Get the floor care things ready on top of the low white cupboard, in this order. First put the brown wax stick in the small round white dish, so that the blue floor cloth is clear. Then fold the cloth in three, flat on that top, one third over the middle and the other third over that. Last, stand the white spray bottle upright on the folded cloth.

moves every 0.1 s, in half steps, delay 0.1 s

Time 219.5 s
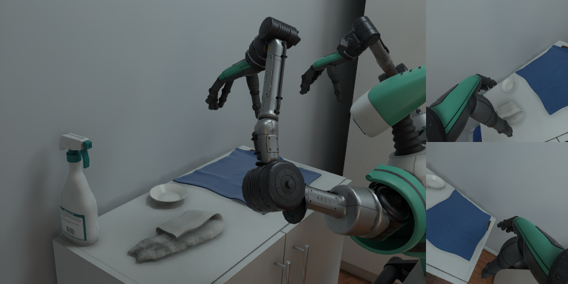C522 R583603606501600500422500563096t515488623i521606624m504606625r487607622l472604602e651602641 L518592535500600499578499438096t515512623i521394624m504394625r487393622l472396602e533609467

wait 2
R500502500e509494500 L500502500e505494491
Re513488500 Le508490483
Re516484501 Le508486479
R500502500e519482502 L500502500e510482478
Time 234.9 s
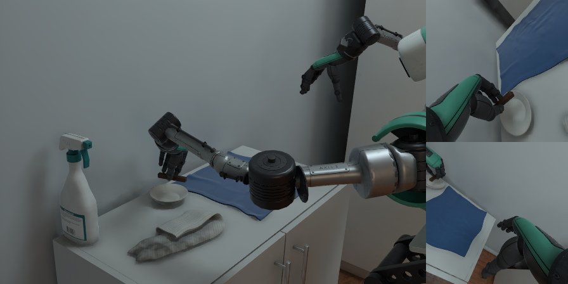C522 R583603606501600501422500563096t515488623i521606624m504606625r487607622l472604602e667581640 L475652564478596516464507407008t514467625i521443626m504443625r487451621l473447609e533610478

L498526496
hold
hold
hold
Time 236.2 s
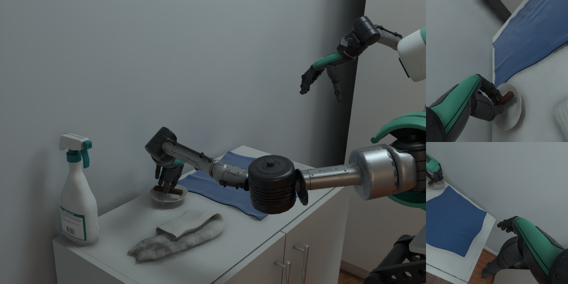C522 R583603606501600501422500563096t515488623i521606624m504606625r487607622l472604602e667581640 L474660564478596516465507407008t514467625i521443626m504443625r487451621l473447609e534613478

L500510500
L500510500
L500500500
hold
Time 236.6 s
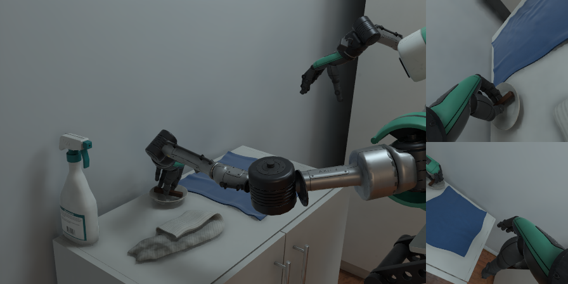C522 R583603606501600501422500563096t515488623i521606624m504606625r487607622l472604602e667581640 L474661564478596516465507407008t514467625i521444626m504443625r487451621l473447609e534614478

hold
hold
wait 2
Li499507498r500499500
Lt501494498i500503499m500502499
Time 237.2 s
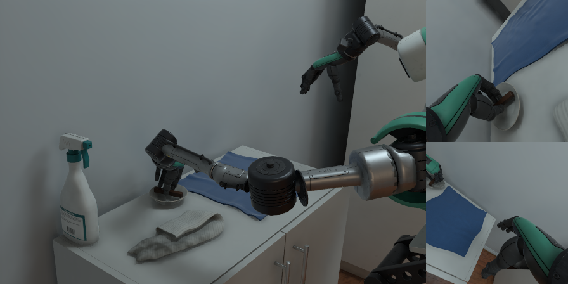C522 R583603606501600501422500563096t515488623i521606624m504606625r487607622l472604602e667581640 L474661564478596516465507407008t514467625i521443626m504443625r487451621l473447609e534614479

Lt500501500i501500500m500499500r500500501
Li500499500r500499500l500499500
Lt500502500i500498500m500498500r500498500l500498500
Lt500502500i499498500m500498500r500497500l500497500
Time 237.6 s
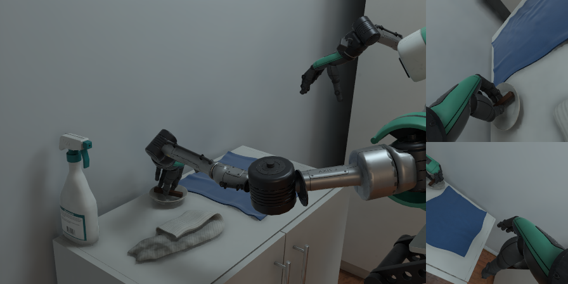C522 R583603606501600501422500563096t515488623i521606624m504606625r487607622l472604602e667581640 L474661564478596516465507407011t514468625i522442626m504441625r487450621l473447609e534614479

Lt500503500i500497500m500496500r500496500l500496500
Lt500507500i500490500m500492500r500489500l500489500
Lt501506500m500491500r499482501l500486501
Li500493499r500488500
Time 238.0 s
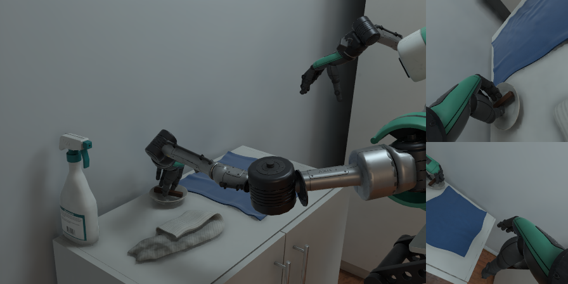C522 R583603606501600501422500563096t515488623i521606624m504606625r487607622l472604602e667581640 L474661564478596516465507407023t514473625i521435626m504435625r487442621l472438609e534614479

Lr500491500l500493500
hold
Lr500498500
hold
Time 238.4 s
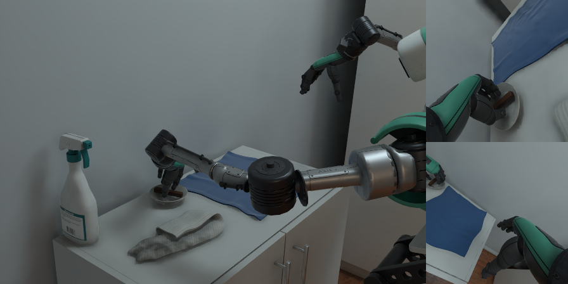C522 R583603606501600501422500563096t515488623i521606624m504606625r487607622l472604602e667581640 L474661564478596516465507407030t515476625i521431625m504430625r487430621l472428609e534614479

hold
R500502500 L500494500l500499500
R499510498t500506501i500494501m500494500r500494500l500496502 L500472500t500505500i500495500m500495500r500495500l500495500
R497522497t500511501i500489501m500488500r500488500l500491504 L504448498l500495500
R497530497t500511501i500488501m500488500r500488500 L518436496499496498500
R495536498t500512500i500488500m500488500r500488500 L534440493498488496500
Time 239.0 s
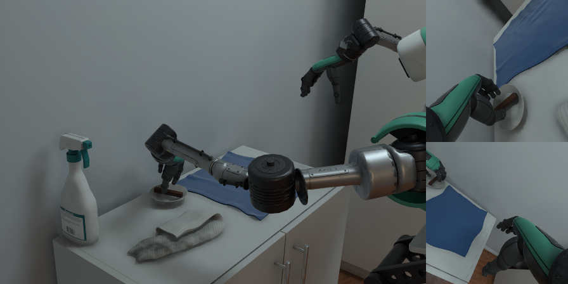C522 R583605606501600501422500563091t515494624i521599626m504600625r488600622l472600605e667582640 L474656564478596516465507407037t515479625i521427625m504427625r487426621l472424609e533612478

R494542496500498500500t500512500i500489500m500488500r500488500l501495503 L540456492497478495500
R494546496t500512500i500489500m500488500r500488500l501490503 L542476491498470492500
R492550497t500512500i500489500m500488500r500488500l500485503 L547488492498466492500
R492552497498498501500t500501500i500498500m500497500r500495500l500490501 L555492490498466492500e511480448
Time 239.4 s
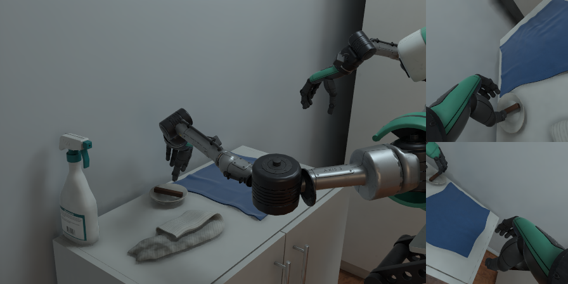C522 R581614605501600501422500562060t515509624i521584626m504584625r488584622l473591608e666586641 L482647562480597511480507402040t515481625i521426625m504425625r487425621l472423609e534608468

R491550495t500510499i500495499m500498499r500495500l500493500 L559492488498466492500
R494552496t500499500i500497500m500498500r500498500l500499500e499514503 L560492487498464490500
R491552495t500503500i500495500m500495500r500497500l500497500 L560494487498464490500
R492552497500498500500t500502500r500498500l500497500 L559498488498466490500
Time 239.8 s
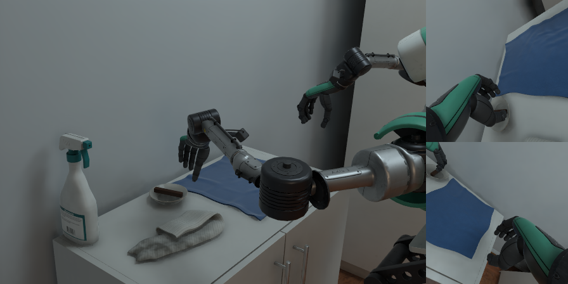C522 R579625605501600500421501561046t515517624i521577625m504579625r488577622l472580609e666590642 L494646559483598504506505400040t515481625i521426625m504425625r487425621l472423609e537605458

R491552495t501515498i500493499m500497499 L559502488500466491500
R491552495t500501500i500499500m500499500 L558504486500464491500
R493552494t500506500i500496500m500497500 L557508485500464491500
R494552496501498502500t499495501i500503501m500500501 L557510485500464491500
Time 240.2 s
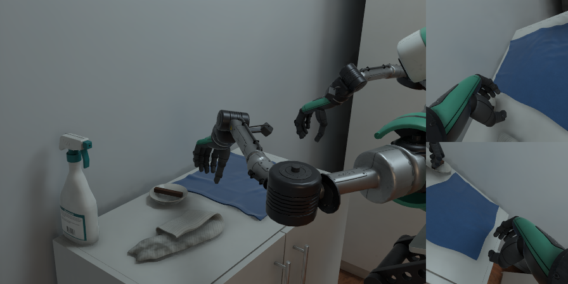C522 R577637604501600500420501560033t516525623i521571625m504574625r488575622l472577609e664594642 L506646556488599500532504405040t515481625i521426625m504425625r487425621l472423609e540604452

R492550497i500502500 L557514485503464492500
R493548499t500496500m500501500e496514500 L555516486503464492500
R495544498 L555516486501466493500
R497540497 L555516486501466493500
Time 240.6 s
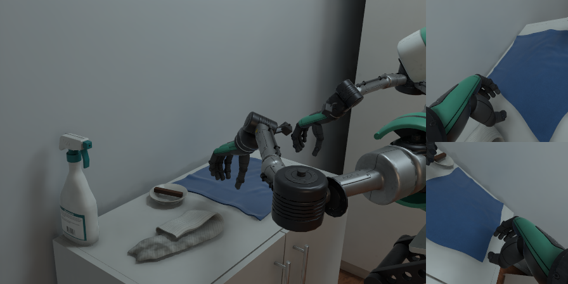C522 R576648603500600500420500560039t515520624i521574625m504574625r488575622l472577609e663599642 L518649553493600500556503417040t515481625i521426625m504425625r487425621l472423609e542604448

R498540496 L549518486503464492500
R497534499 L541516488503466492500
R500530500 L541524488501474493500
R500524500 L541532488500484496500
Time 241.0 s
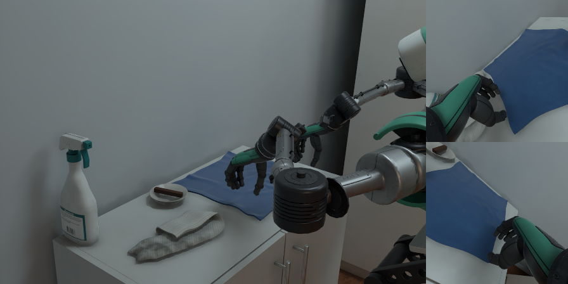C522 R575656603500600500420500560040t515519624i521574625m504574625r488575622l472577609e662602642 L529652550498600501575502434040t515481625i521426625m504425625r487425621l472423609e542605448

R502520499 L529538491499492498500
R500516500 L513536494
R500510500 L505524497
L502508499
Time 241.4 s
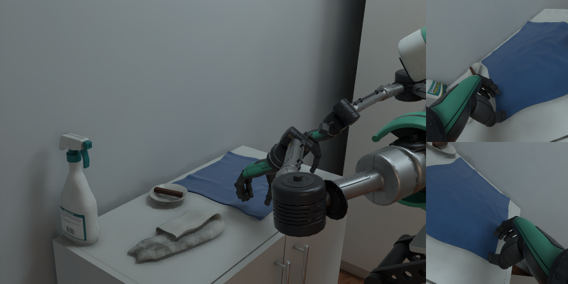C522 R575661603500600500420500560040t515519624i521574625m504574625r488575622l472577609e661604642 L535660548500600501580501441040t515481625i521426625m504425625r487425621l472423609e542607448

hold
hold
R499506498 L499504498
R498514496 L500514496
R498522496 L499522494
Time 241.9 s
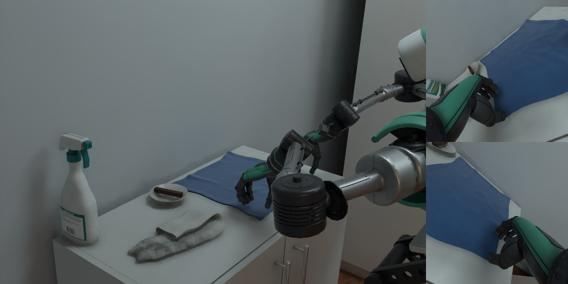C522 R575662603500600500420500560040t515519624i521574625m504574625r488575622l472577609e661605642 L535661548500600500580500440040t515481625i521426625m504425625r487425621l472423609e542608448

R499524498 L500524496
R500520500 L501520497
R500512500 L502514499
R500508500 L500508500
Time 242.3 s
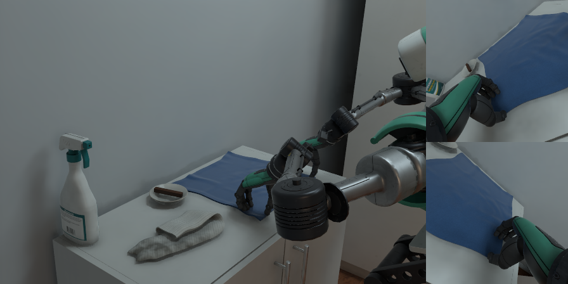C522 R575666602500600500420500560040t515519624i521574625m504574625r488575622l472577609e660607642 L535666547500600500580500440040t515481625i521426625m504425625r487425621l472423609e543609447

R500508500 L502508499
R500508500
Ri500501500 Li499500501
Rm500501501 Lm501500501
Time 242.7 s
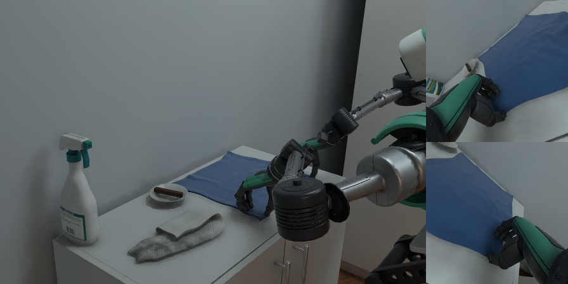C522 R575667602500600501420499560040t515519624i521574625m504574625r488575622l472577609e660608642 L535667547499600501580501440040t515481624i521426626m504425625r487425621l472423609e543609447

hold
Lt501500500
Rt500505500i500496500m500495500r500495500l500495500 Lt501495500i500507500m500505500r500505500l500505500
R500506500
Ri500496500m500495500r500495500l500495500 Lt500495500i500507499m500505500r500505500l500505500
Rt500504500i500496500m500495500r500495500l500495500 L499506498t500496500i500508499m500505500r500505500l500505500
